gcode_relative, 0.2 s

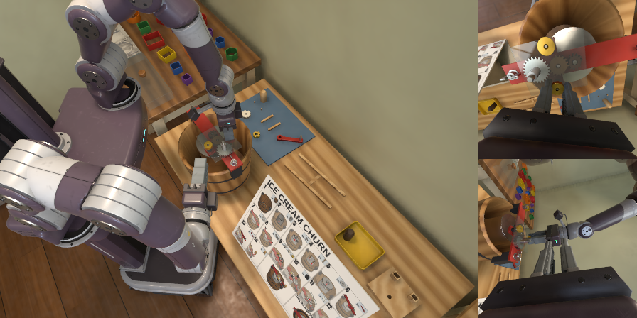R 330 -28 387, -4 100 0, 0 0 100, 17. L 366 161 265, -1 0 -100, -25 97 0, 23. Base. Camera 508 -413 1078, -11 51 -86, 99 8 -8

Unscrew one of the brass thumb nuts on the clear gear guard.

T2 G91 G1 X-1.0 Y-0.5 Z-0.8 A0.0 B0.0 C25.2 S0.0
